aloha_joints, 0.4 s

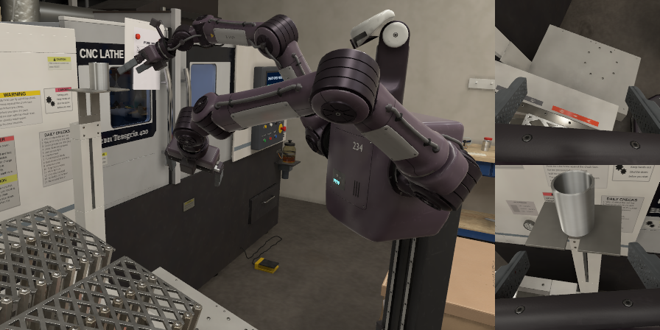R joints 150 2 111 76 43 13 23, 575 -639 1588, 74 -46 -50, -53 -85 -1, 110. L joints 126 10 -120 89 -7 43 -97, 458 -186 1361, -19 -70 -69, -85 47 -25, 110. Torso joints 945. Camera 676 844 1656, -32 -92 -25, -95 32 4
[2.195, 0.171, -2.098, 1.552, -0.115, 0.743, -1.699, 1.00, 2.614, 0.034, 1.943, 1.331, 0.744, 0.222, 0.409, 1.00, 0.945]

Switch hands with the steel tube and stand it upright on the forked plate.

[2.197, 0.175, -2.098, 1.557, -0.115, 0.741, -1.699, 1.00, 2.621, 0.021, 1.937, 1.349, 0.750, 0.224, 0.405, 1.00, 0.945]
